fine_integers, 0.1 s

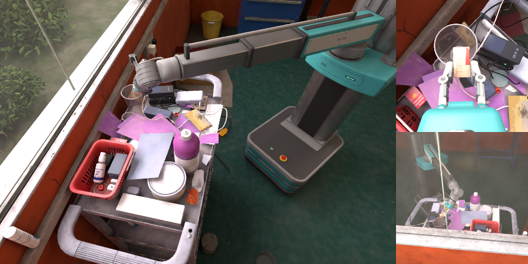R 906 -375 929, -4 -66 -75, -100 6 0, 25. Camera 1161 299 1505, -41 -48 -77, -78 62 2
90600,-37500,92891,17400,-18479,6529,2470

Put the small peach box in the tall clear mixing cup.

91583,-40864,92959,16530,-19019,6310,0
